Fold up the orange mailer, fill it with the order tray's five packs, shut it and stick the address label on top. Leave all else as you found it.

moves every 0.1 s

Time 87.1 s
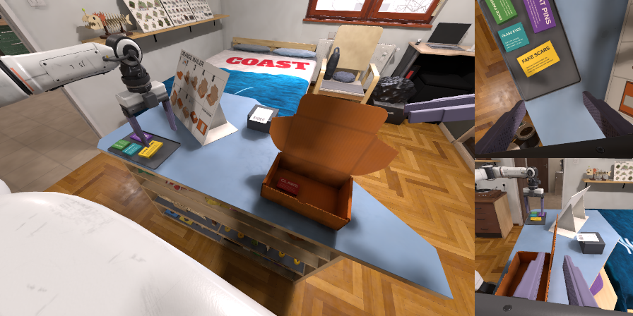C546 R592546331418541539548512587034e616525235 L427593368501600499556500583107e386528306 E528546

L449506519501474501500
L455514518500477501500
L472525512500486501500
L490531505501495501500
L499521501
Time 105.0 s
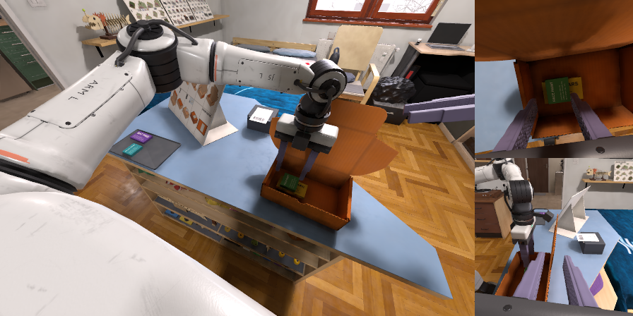C546 R592547331418541539547512587034e616526236 L537595328500600500587500451061e462518327 E528546

L445494511
L442499512500498501500
L441499513500496501500
L441499514500494501500
L443499517500491501500e448501491
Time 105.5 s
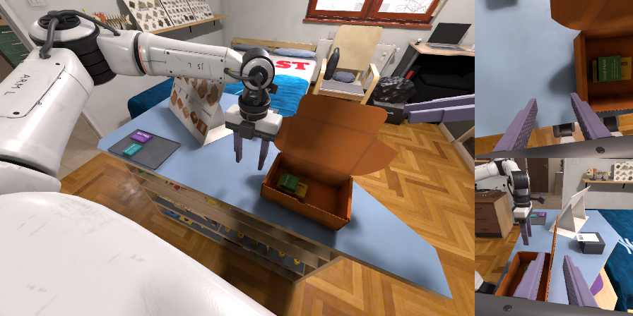C546 R592547331418541539547512587034e616526235 L506593335501600501590500457061e431517328 E528546

L445499520501488501500
L446500522502485502500
L446500524502483502505
L447499528502482502500
L449499530502480501500e470505484
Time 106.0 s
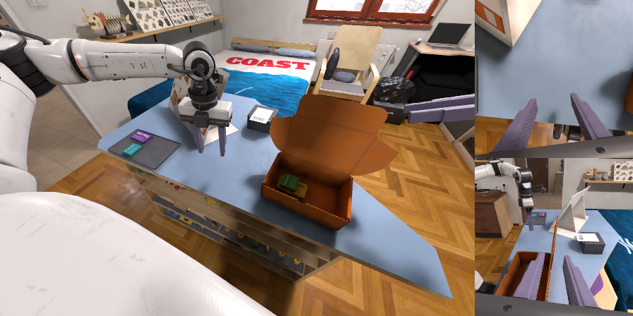C546 R592547331418541539548512587034e616526235 L476592348499600504599502484064e406521321 E528546

L449501530502479501500
L449501528503479502500
L448501527503479502500
L448501528503479502500
L447501529502479501500
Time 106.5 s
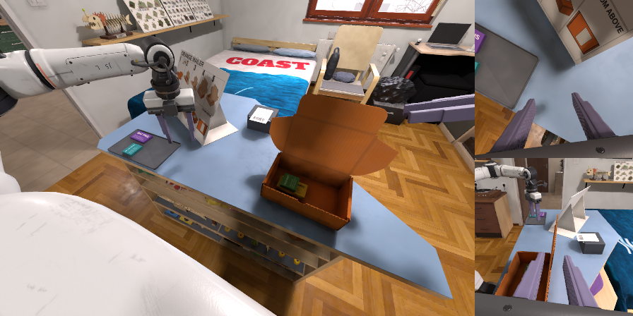C546 R592547331418541539548512587034e616526235 L448592364495600507597503525066e393525312 E528546

L447500528502479501503
L448499528503479502500
L449498529504479502500e496499496
L449498529503479502500
L448499529503479501500
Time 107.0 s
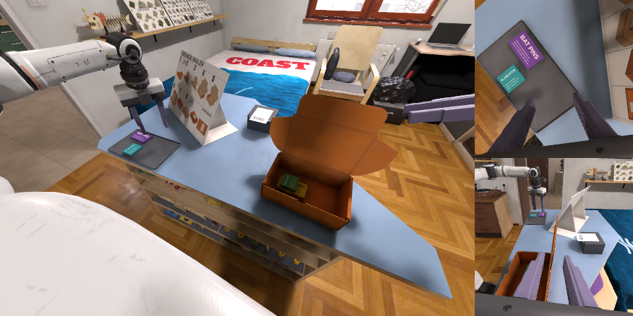C546 R592547331418541539548512587034e616526235 L419592380490599508579503562069e389527309 E528546

L449501528503479501497
L451502527503479502500
L453506526503480502500
L458512523504483502500
L473522514503489502500
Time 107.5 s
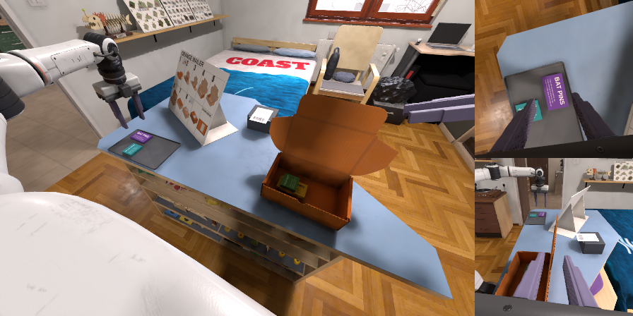C546 R592547331418541539548512587034e616526235 L392595394486599508550500587066e394528314 E528546

L489528506
L499520503
hold
hold
L500500500500500500500
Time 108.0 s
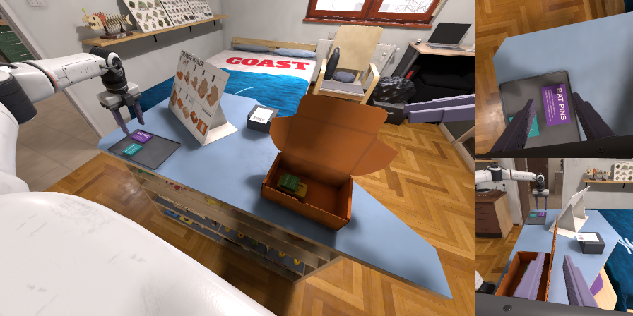C546 R592547331418541539548512587034e616526235 L389603395484598508547500588066e395530315 E528546

hold
hold
L502512498500500500503
L503523497500499500496
L501525498
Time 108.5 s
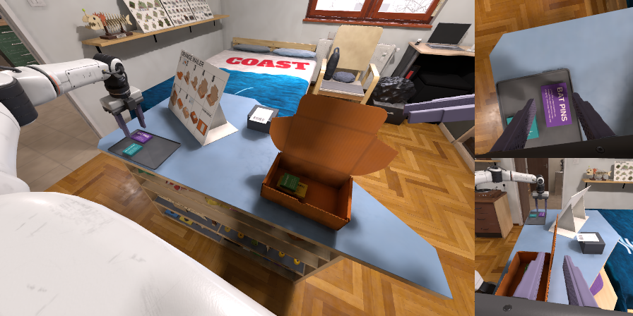C546 R592547331418541539548512587034e616526235 L389608395484598508546500589066e395532315 E528546

L501520500
L501511501e503500501
hold
L500500500
L500501500500500500479
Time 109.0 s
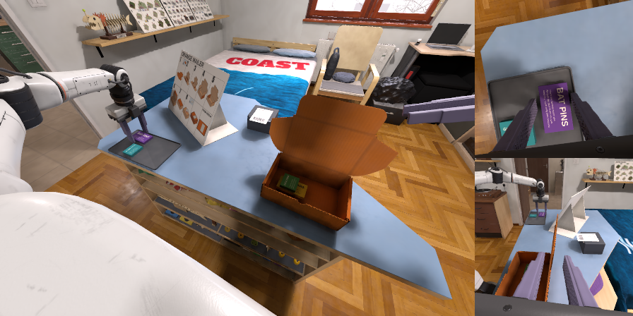C546 R592547331418541539548512587034e616526235 L390614395484598508546500589062e396533316 E528546

hold
hold
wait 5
L500500500
L500496500
L500491500
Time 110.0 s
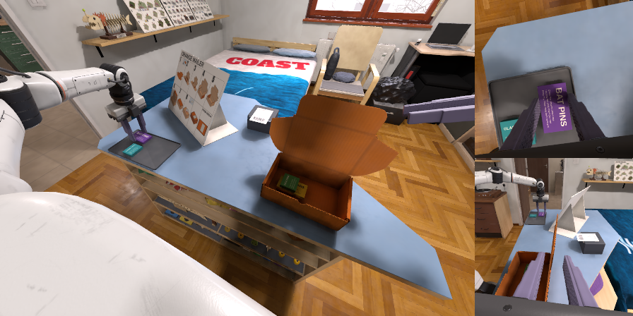C546 R592547331418541539548512587034e616526235 L390613395484598508546500589050e396533316 E528546

L501484501
L501480501
L500486501
hold
L500500500
hold
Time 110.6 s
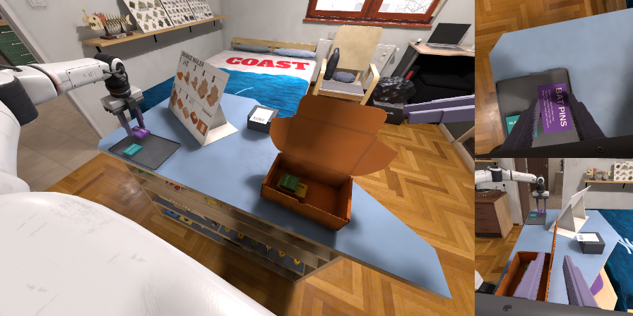C546 R592547331418541539548512587034e616526235 L390607395484598508546500589050e396531315 E528546

L500496500
L502476499500501500500
L508457497500503500500
L525463488500509500500
L541481479499515500500
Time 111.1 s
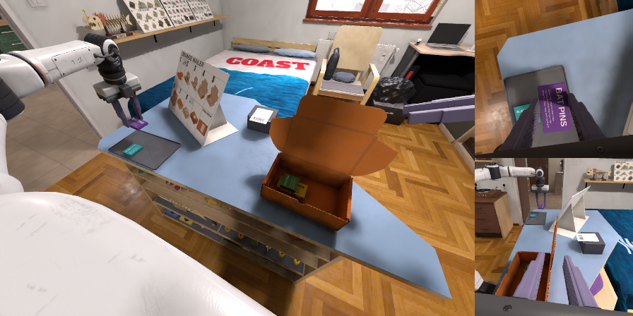C546 R592547331418541539547512587034e616526235 L395593393485598510552499586050e392528312 E528546

L548494474499517500500
L551499472499518500500
L552501472499519499500
L552500472499519499500e497498496
L552501472499519499500e501494500
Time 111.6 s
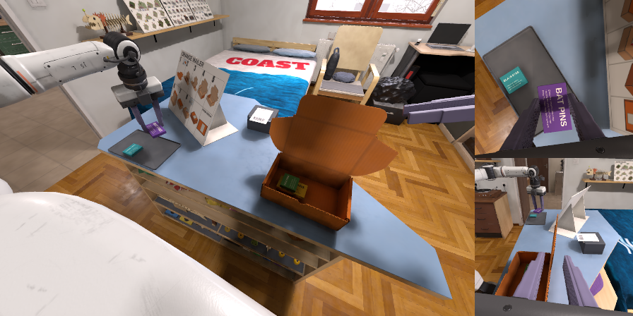C546 R592547331418541539547512587034e616526235 L422591378489598515578500563050e387528307 E528546

L553501473499519499500e505494504
L553502472498518500500e508496508
L553501471499518500500e509496509
L552500470499519499500e513493511
L552499471499519499500e515491512
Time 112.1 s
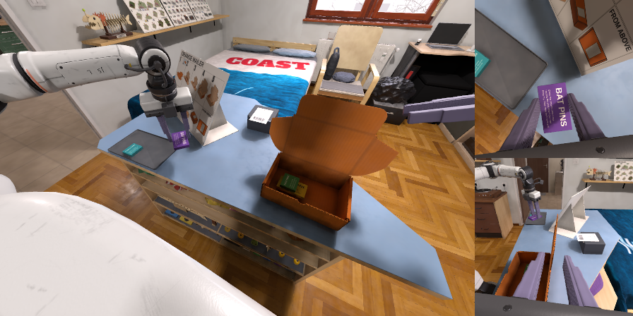C546 R592547331418541539547512587034e616526235 L451591362494598517595500532050e391525311 E528546

L551499472499519499500
L551500473499518499500
L551500474499518499500
L552499474499518500500e533487518
L553499475500517500500e536485517
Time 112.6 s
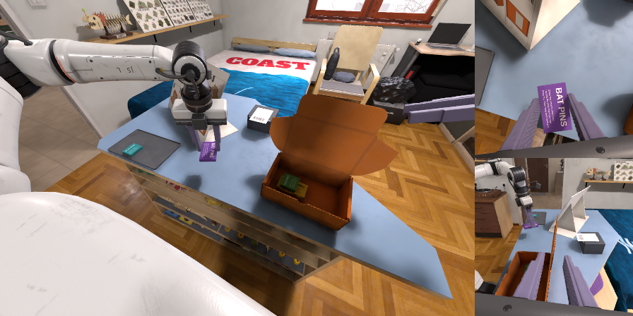C546 R592547331418542539548512587034e616526235 L479590347500599517600500497050e406519320 E528546

L552500476500515499500
L553502476499514499500
L554503477499513499500
L554502479500511499500
L553501480500510499500e550494506
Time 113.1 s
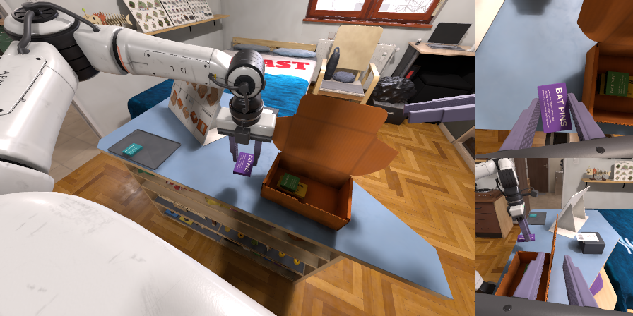C546 R592547331418542539548512587034e616526235 L506591335504599516596500474050e431515328 E528546

L554500482500508499500e552494502
L555500484500507499500e553498499
L556500485500506499500e553501496
L556500485500506499500
L556501485501506499500
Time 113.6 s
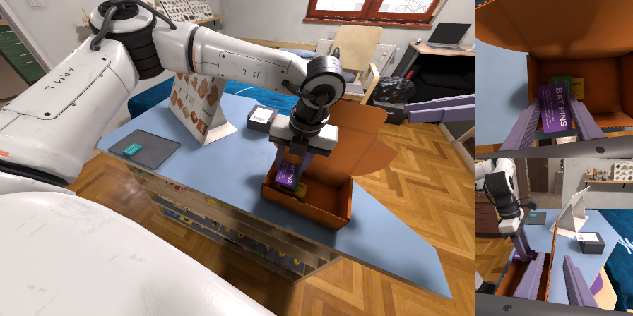C546 R592547331418542539548512587034e616526235 L539591325506599515591500459050e462514326 E528546

L557502485501506499500
L554506486500505499500
L546513489500504499500
L528523494501503499500
L511531499
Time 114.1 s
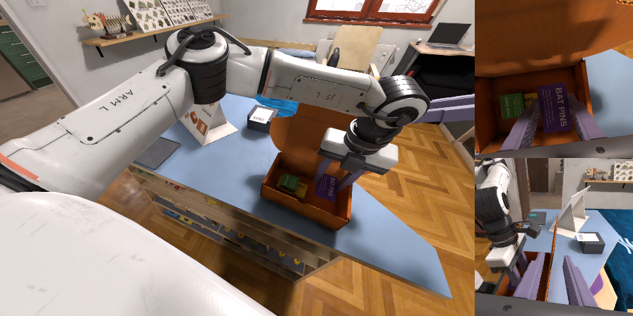C546 R592547331418541539548512587034e616526235 L565598317507599514587501451050e486521317 E528546

L501534502
L499533502
L499525501
L500515500500500499507
L499508500
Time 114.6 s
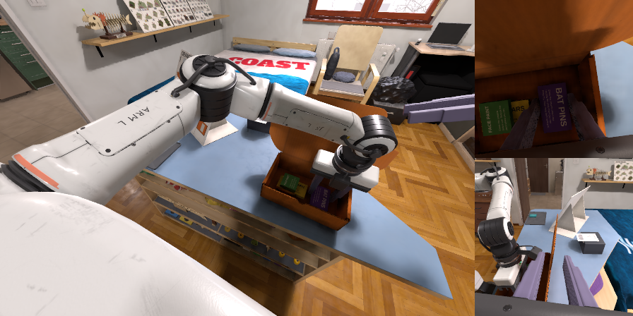C546 R592547331418541539548512587034e616526235 L565612317509599515587500451050e487528318 E528546

L499505500500500500515
L500503500500500500511
hold
hold
L500495500
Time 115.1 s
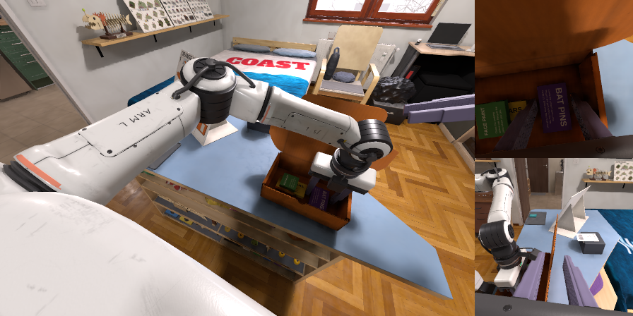C546 R592547331418541539548512587034e616526235 L565614318509598515587500451061e487529318 E528546

L500473500
L498452501
L485451504500497501500e484470504
L470463508499494501500e472474510
L455480514499492500500e457482517
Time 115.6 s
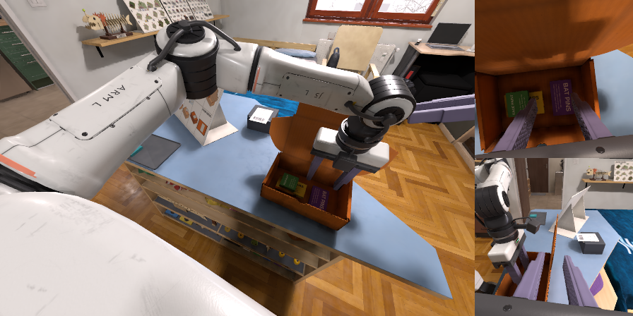C546 R592547331418541539547512587034e616526235 L558594319508599515589500455061e479517320 E528546

R500500500 L444493518499490500504
L440499519498490500500
L441500519498490500500
L441501519498489501500
L442500519498489501505
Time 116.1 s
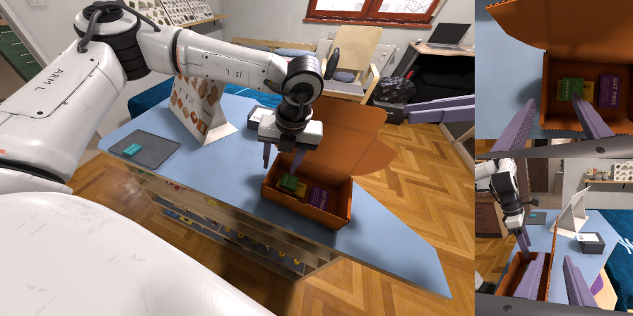C546 R592547331418541539547512587034e616526235 L530592329507599514596497471066e449515329 E528546

L442501519498489501500e445501499
L441502518499489501500e445500494
L441501517499489501500
L442500517498488500500
L443501518498487500500
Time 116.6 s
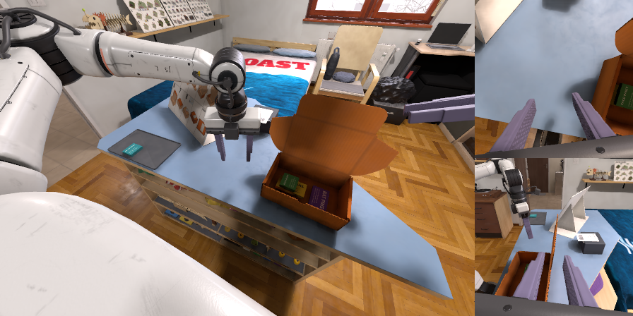C546 R592547331418541539548512587034e616526235 L495592340505599513600496494066e417517325 E528546

L444501519498486501500
L444501519498485501500
L442500518498484500500e460511476
L441500518498483500500e464511475
L440501517498481500505e467514474
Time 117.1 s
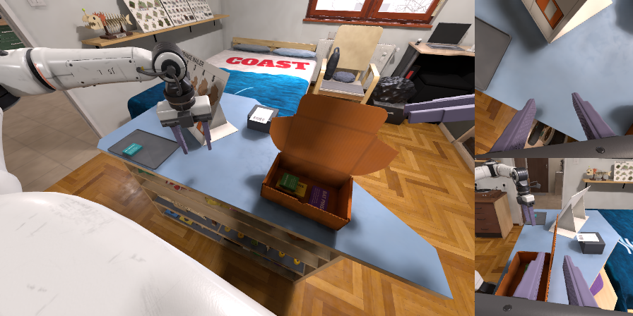C546 R592546331418541539548512587034e616526235 L464592350503599510597495523066e394524313 E528546

L441502518498480500500
L442501518498480501503
L443501519498480501500
L444501519498479500500
L443501518498479500500
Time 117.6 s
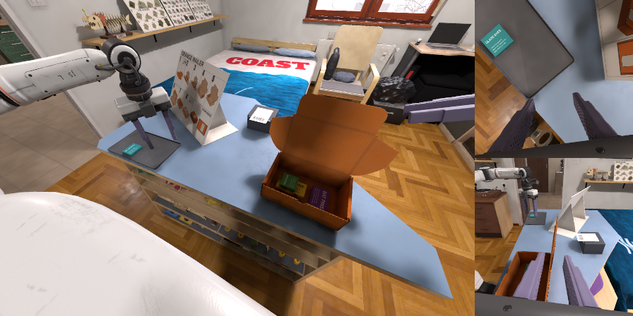C546 R592547331418541539548512587034e616526235 L432593360501600506581496559069e381532301 E528546

L442500518498479500500
L442501518498479500500
L443502518498479500504
L446505518498480501500
L451511516498483501500
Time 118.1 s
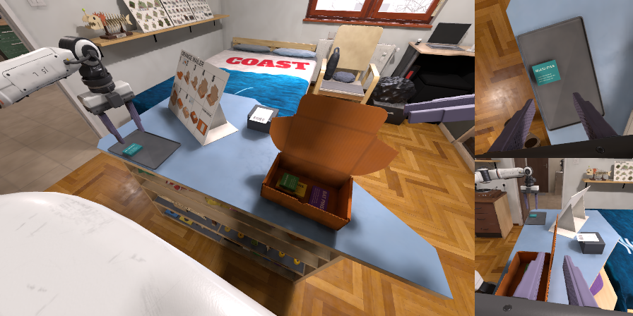C546 R592546331418541539548512587034e616526235 L400594370501600501551499586069e379533298 E528546

L470522512500489501500
L489530507
L498520503501499501500
L500506501
L501500501
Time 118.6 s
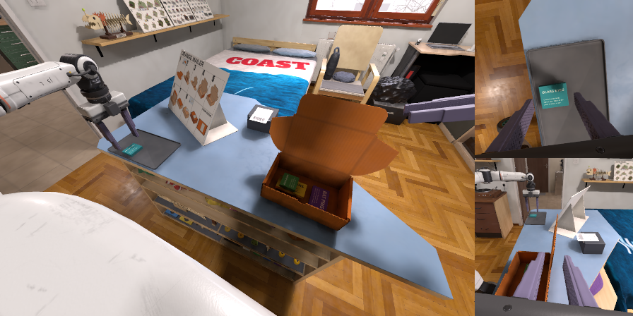C546 R592547331418541539548512587034e616525235 L391604373500600500542500591073e380534299 E528546

hold
hold
hold
L501511500
L501522500500501500503
L500525500
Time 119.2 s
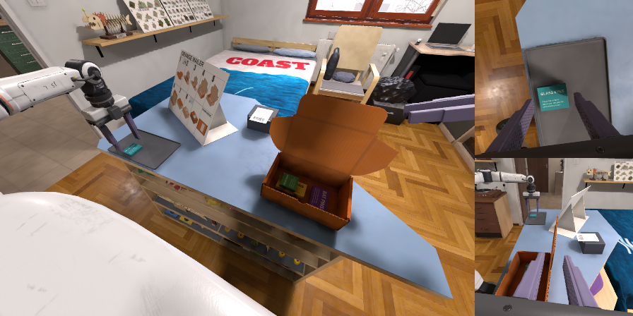C546 R592547331418541539548512587034e616526235 L392608374500600500543500590073e380534299 E528546

L500520500500500500500
L500511500
L500503500500500500496
hold
L500500500500500500470
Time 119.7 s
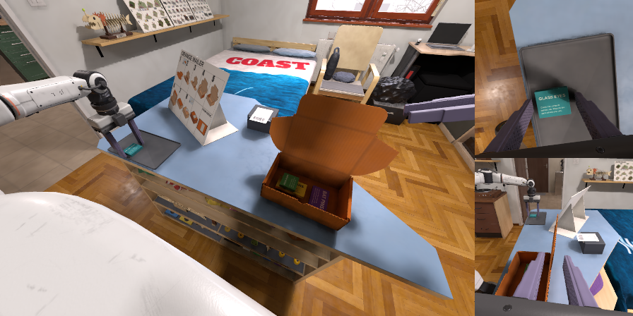C546 R592547331418541539548512587034e616526235 L392614374500600500543500590076e381535300 E528546

hold
hold
hold
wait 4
L500499500
L500496499
